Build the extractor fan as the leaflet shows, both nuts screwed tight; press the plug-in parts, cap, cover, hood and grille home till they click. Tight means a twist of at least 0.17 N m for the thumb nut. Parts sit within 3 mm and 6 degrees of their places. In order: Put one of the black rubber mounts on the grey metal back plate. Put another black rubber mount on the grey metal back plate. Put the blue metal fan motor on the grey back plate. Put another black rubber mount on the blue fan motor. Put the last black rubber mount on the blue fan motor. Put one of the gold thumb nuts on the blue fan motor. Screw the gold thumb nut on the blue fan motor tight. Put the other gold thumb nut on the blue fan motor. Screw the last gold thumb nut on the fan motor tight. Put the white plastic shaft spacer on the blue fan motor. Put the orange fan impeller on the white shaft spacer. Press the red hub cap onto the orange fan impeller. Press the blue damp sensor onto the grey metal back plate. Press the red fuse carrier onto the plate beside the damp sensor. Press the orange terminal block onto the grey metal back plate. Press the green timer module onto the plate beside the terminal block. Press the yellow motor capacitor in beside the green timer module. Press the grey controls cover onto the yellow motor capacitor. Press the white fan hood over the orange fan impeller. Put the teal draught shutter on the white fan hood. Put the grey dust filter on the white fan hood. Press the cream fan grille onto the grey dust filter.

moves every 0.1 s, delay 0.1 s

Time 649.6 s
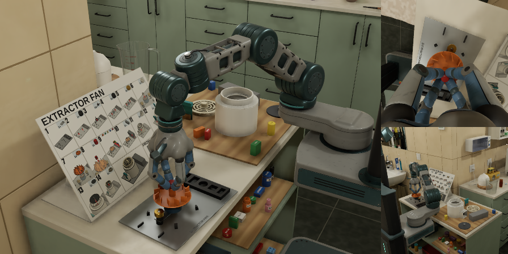C528 R487671499500600500453500588011t500486656i516500656m500515656r486500656e541595546

Ri474497484m501477486r524497485
Ri474497484m501477486r524497485
Ri474497484m501477486r524497485
Ri474497484m501477486r524497485
Ri474497483m501477486r524497484
Ri474497483m501477486r524497484
Ri474497484m501477486r524497485
R500499499i474497484m501477486r524497485
Ri474497484m501477486r524497485
Ri474497484m501477486r524497485
R500498499i474497484m501477486r524497485
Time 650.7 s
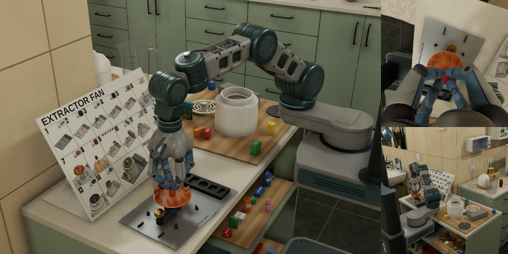C528 R487671499500600500453500588011t500486656i516500656m500515656r486500656e541595546

Ri474497483m501477486r524497484
R500500500i474497483m501477486r524497484
Ri474497483m501477486r525497484
Ri474497484m501477486r524497485
Ri474497484m501477486r524497485
Ri474497484m501477486r524497485
Ri474497483m501477486r524497484
Rt500511494i478497486m501480488r521497487
Rt500505498i490499495m500492496r509499495
Rt500499500i501500500m500501500r499500500
Rt500497500i503500500m500503500r497500500
Rt500495500i504500500m500504500r496500500
Rt500493500i507500500m500507500r492500500
Rt500494501i506500501
Rt500496501i504500501m500504501
